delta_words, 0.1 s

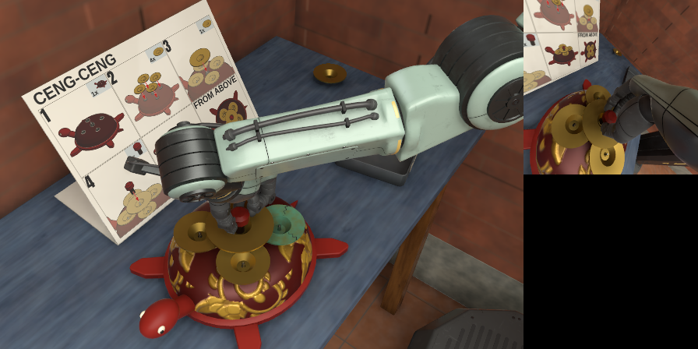R -37 616 516, 0 100 0, 46 0 89, 24, tips 20 35 148, 31 78 149, 7 79 149, -14 49 76. Camera 741, 0 71 70, 100 0 0

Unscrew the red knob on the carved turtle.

R right 1 up 1 away 1 ccw 8 close 15t504534487i498482494m499482493r500500498
